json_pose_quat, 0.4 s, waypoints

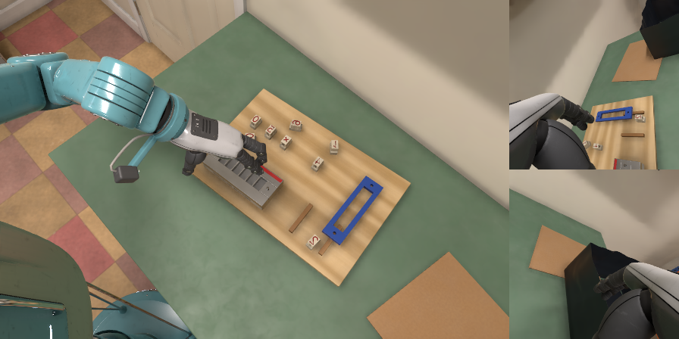R 465 -81 1028, 0 0 -100, 100 0 0, 96, tips 15 -12 123, 21 106 124, 4 106 125. L 355 300 1082, 0 0 -100, -100 0 0, 96, tips 15 12 123, 21 -106 124, 4 -106 125. Base. Camera 413 34 1655, -1 41 -91, 100 -4 -3
{"right": {"position": [0.465, -0.081, 1.028], "rotation": [0.001, -0.707, -0.708, 0.001], "gripper": 0.096, "thumb": [0.015, -0.012, 0.123], "index": [0.021, 0.106, 0.124], "middle": [0.004, 0.106, 0.125]}, "left": {"position": [0.355, 0.300, 1.082], "rotation": [0.000, -0.707, 0.707, 0.000], "gripper": 0.096, "thumb": [0.015, 0.012, 0.123], "index": [0.021, -0.106, 0.124], "middle": [0.004, -0.106, 0.125]}, "base": [0.000, 0.000, 0.000]}

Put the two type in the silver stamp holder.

{"right": {"position": [0.465, -0.081, 0.982], "rotation": [0.000, -0.707, -0.707, 0.000]}, "left": {"position": [0.358, 0.300, 1.032], "rotation": [-0.006, -0.707, 0.707, 0.006]}}
